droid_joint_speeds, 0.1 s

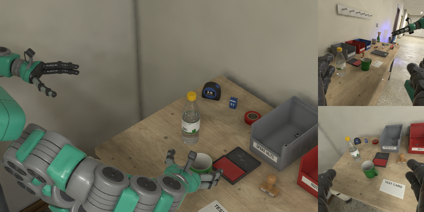R joints 112 -11 11 35 44 30 -4, 289 -377 326, 90 2 -44, -6 -98 -18, 120, tips 0 -69 147, 12 68 147, -12 68 147. L joints 14 4 27 26 29 30 -18, 469 137 322, 3 -100 -6, -100 -3 3, 124, tips 0 71 147, 12 -70 148, -12 -70 148. Camera -618 -693 1362, 69 31 -65, 40 -92 -2

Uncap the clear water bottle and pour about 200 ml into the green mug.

[-0.68, -0.07, -0.61, -0.04, 0.75, 0.11, 0.19, 0.05, 0.000, 0.000, 0.000, 0.000, 0.016, 0.009, 0.000, 0.016, 0.009, -0.21, 0.04, 0.01, 0.01, 0.04, -0.08, -0.12, 0.09, 0.000, -0.063, 0.017, 0.000, 0.048, 0.008, 0.000, 0.048, 0.008]
